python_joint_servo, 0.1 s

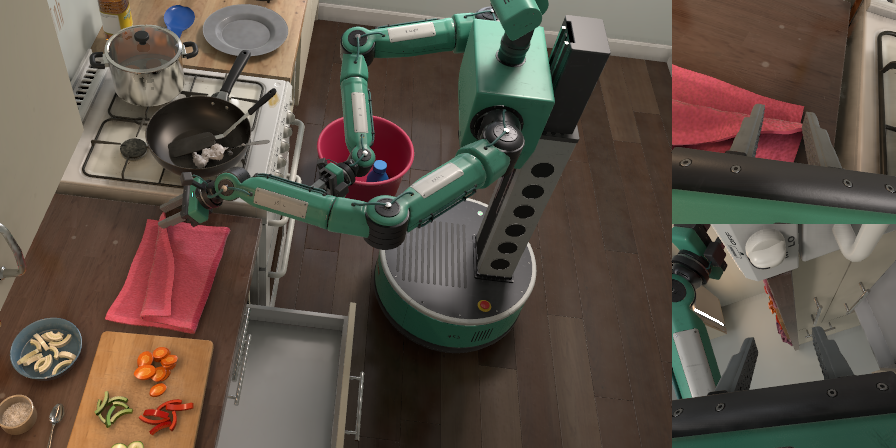R joints 83 -10 -108 88 -14 -49 -155, 542 356 871, 61 78 -11, -16 -1 -99, 57. L joints 93 49 -96 64 61 -39 -140, 881 495 931, 81 13 -57, 16 -99 0, 40. Torso joints 499. Camera 464 1540 2291, 0 -62 -78, -99 -9 8
right.servo_j([1.455, -0.180, -1.891, 1.542, -0.237, -0.857, -2.712])
right.gripper.move(0.057)
left.servo_j([1.617, 0.858, -1.670, 1.118, 1.064, -0.684, -2.441])
left.gripper.move(0.040)
torso.move(0.499)

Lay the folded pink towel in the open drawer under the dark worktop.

left.servo_j([1.621, 0.822, -1.663, 1.046, 1.056, -0.691, -2.432])
